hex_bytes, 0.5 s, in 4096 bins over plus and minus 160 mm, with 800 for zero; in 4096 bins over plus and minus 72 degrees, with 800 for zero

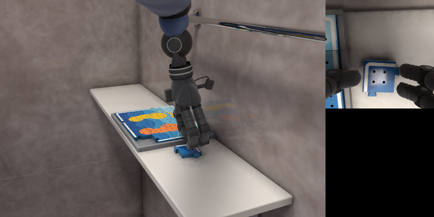R 76 368 795, 16 99 -1, 27 -6 -96, 52, tips 0 -38 162, 15 36 164, -15 36 164. Base. Camera 403, 0 33 94, 100 0 0

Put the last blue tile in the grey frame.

7DE7ED8E87F7804806A7A800800800800800800800800800800800800
